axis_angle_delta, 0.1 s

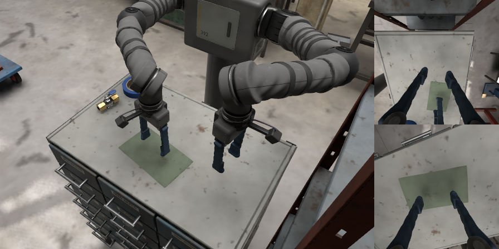R 616 87 57, 0 -1 -100, -17 -99 1, 75. L 611 324 155, 0 0 -100, 98 -17 0, 50. Camera 1036 476 778, -56 -36 -75, -55 83 1

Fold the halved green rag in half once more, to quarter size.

right position: 0.2 0.1 -1.0; rotation: 0.00 0.00 1.00 0.5
left position: 0.0 0.0 0.0
